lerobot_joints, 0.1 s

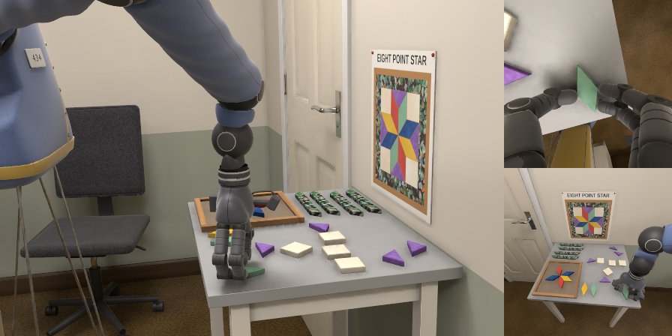R joints 100 52 -124 126 -65 -10 -93, 563 -297 10, -1 0 -100, -29 -96 0, 32, tips 0 -28 159, 15 26 160, -15 26 160. Torso joints 704. Base. Camera 536 -1298 446, 6 97 -22, 100 -7 -4
{"j1.pos": 100.3, "j2.pos": 51.8, "j3.pos": -124.5, "j4.pos": 126.1, "j5.pos": -65.0, "j6.pos": -9.8, "j7.pos": -93.0, "grip.pos": 21, "thumb_x.pos": 0.0, "thumb_y.pos": -28.1, "thumb_z.pos": 158.8, "index_x.pos": 15.2, "index_y.pos": 26.2, "index_z.pos": 160.3, "middle_x.pos": -15.2, "middle_y.pos": 26.0, "middle_z.pos": 160.2, "t1.pos": 704.3, "forward.pos": 0.0, "left.pos": 0.0, "turn_left.pos": 0.0}

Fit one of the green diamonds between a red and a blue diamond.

{"j1.pos": 100.3, "j2.pos": 51.8, "j3.pos": -124.5, "j4.pos": 126.1, "j5.pos": -65.0, "j6.pos": -9.8, "j7.pos": -93.0, "grip.pos": 17, "thumb_x.pos": 0.0, "thumb_y.pos": -22.1, "thumb_z.pos": 158.8, "index_x.pos": 15.2, "index_y.pos": 21.2, "index_z.pos": 160.3, "middle_x.pos": -15.2, "middle_y.pos": 21.1, "middle_z.pos": 160.2, "t1.pos": 704.3, "forward.pos": 0.0, "left.pos": 0.0, "turn_left.pos": 0.0}
